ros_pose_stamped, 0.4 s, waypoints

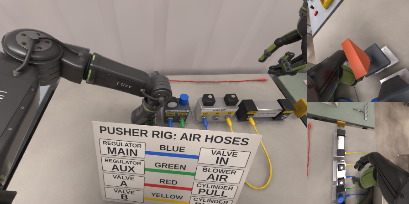R 431 -332 334, 26 39 -88, -50 -72 -47, 25, tips 15 27 124, 24 67 126, 6 67 126, -10 40 66, -21 39 60. L 401 11 57, -4 -31 -95, 2 -95 31, 18, tips 15 -30 124, 24 -63 125, 7 -63 125, -10 -43 56, -22 -42 51. Base. Camera 99 -4 603, 61 -1 -80, -2 -100 0
right_pose: {position: {x: 0.4307, y: -0.3324, z: 0.3335}, orientation: {x: -0.926, y: 0.290, z: -0.070, w: 0.231}}
right_gripper: {position: 0.0249}
right_thumb: {thumb_x: 0.0149, thumb_y: 0.0269, thumb_z: 0.1242}
right_index: {index_x: 0.0235, index_y: 0.0667, index_z: 0.1258}
right_middle: {middle_x: 0.0065, middle_y: 0.0669, middle_z: 0.1256}
right_ring: {ring_x: -0.0096, ring_y: 0.0400, ring_z: 0.0662}
right_little: {little_x: -0.0209, little_y: 0.0387, little_z: 0.0597}
left_pose: {position: {x: 0.4008, y: 0.0114, z: 0.0566}, orientation: {x: 0.988, y: 0.007, z: -0.021, w: 0.155}}
left_gripper: {position: 0.0182}
left_thumb: {thumb_x: 0.0147, thumb_y: -0.0300, thumb_z: 0.1244}
left_index: {index_x: 0.0240, index_y: -0.0632, index_z: 0.1255}
left_middle: {middle_x: 0.0073, middle_y: -0.0633, middle_z: 0.1251}
left_ring: {ring_x: -0.0105, ring_y: -0.0429, ring_z: 0.0557}
left_little: {little_x: -0.0219, little_y: -0.0417, little_z: 0.0505}
base: {forward: 0.0000, left: 0.0000, turn_left: 0.000}

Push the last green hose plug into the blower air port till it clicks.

right_pose: {position: {x: 0.4303, y: -0.3323, z: 0.3338}, orientation: {x: -0.926, y: 0.290, z: -0.070, w: 0.232}}
right_gripper: {position: 0.0252}
right_thumb: {thumb_x: 0.0150, thumb_y: 0.0265, thumb_z: 0.1250}
right_index: {index_x: 0.0235, index_y: 0.0666, index_z: 0.1258}
right_middle: {middle_x: 0.0065, middle_y: 0.0668, middle_z: 0.1256}
right_ring: {ring_x: -0.0097, ring_y: 0.0400, ring_z: 0.0655}
right_little: {little_x: -0.0207, little_y: 0.0386, little_z: 0.0596}
left_pose: {position: {x: 0.3870, y: 0.0117, z: 0.0553}, orientation: {x: 0.988, y: 0.007, z: -0.020, w: 0.155}}
left_gripper: {position: 0.0212}
left_thumb: {thumb_x: 0.0148, thumb_y: -0.0282, thumb_z: 0.1244}
left_index: {index_x: 0.0242, index_y: -0.0649, index_z: 0.1255}
left_middle: {middle_x: 0.0064, middle_y: -0.0646, middle_z: 0.1252}
left_ring: {ring_x: -0.0104, ring_y: -0.0412, ring_z: 0.0612}
left_little: {little_x: -0.0214, little_y: -0.0396, little_z: 0.0551}
base: {forward: -0.0001, left: 0.0001, turn_left: 0.000}
